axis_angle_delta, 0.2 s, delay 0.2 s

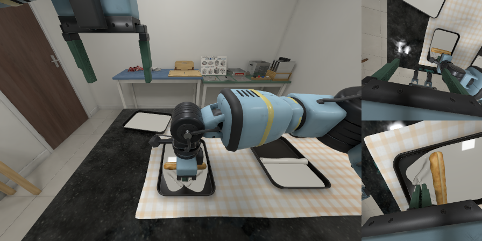R 424 -13 33, -1 0 -100, 100 1 -1, 3. L 473 130 326, 0 0 -100, 0 -100 0, 110. Base. Head 0 35. Camera 214 0 395, 82 0 -57, 0 -100 0

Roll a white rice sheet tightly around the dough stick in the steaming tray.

right position: -0.9 0.0 -0.6; rotation: 0.49 0.80 0.34 0.1; gripper: 0.4
left position: 0.0 0.0 0.0
base: 0.0 0.0 0.0
